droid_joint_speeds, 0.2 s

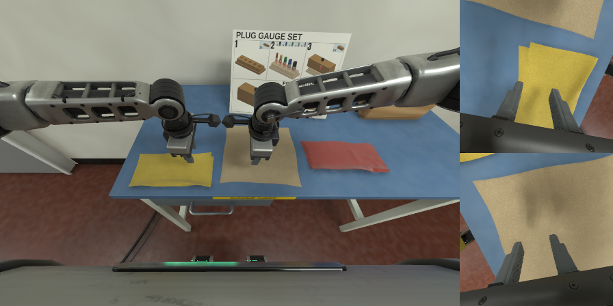R joints 92 29 -107 114 -102 74 -1, 388 -78 924, 11 0 -99, 99 -4 11, 40. L joints 82 39 -96 116 73 -82 -14, 393 120 928, 11 0 -99, -99 4 -11, 41. Torso joints 455. Base. Head 0 54. Camera 113 0 1318, 58 0 -81, 0 -100 0

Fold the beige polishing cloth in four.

[0.01, 0.41, -0.03, -0.09, 0.15, -0.06, -0.49, 0.60, 0.06, -0.55, -0.04, -0.56, 0.22, 0.02, -0.06, 0.60, 0.002, 0.000, 0.000, 0.00, 0.00, 0.00]
